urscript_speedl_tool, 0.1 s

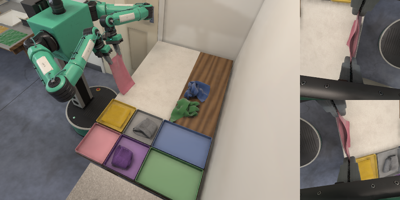R -255 746 887, 33 94 -2, 86 -31 -41, 2. L -211 749 984, 23 94 -25, -86 32 39, 2. Base. Camera 1013, 0 79 61, 100 0 0

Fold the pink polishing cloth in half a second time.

speedl(in_tool([0.011, -0.010, -0.079, 0.27, -0.02, 0.03]), a=5) # right
rq_move(255) # right
speedl(in_tool([0.012, 0.009, -0.074, -0.27, 0.02, -0.05]), a=5) # left
rq_move(255) # left
set_base([0.000, 0.000, 0.00])
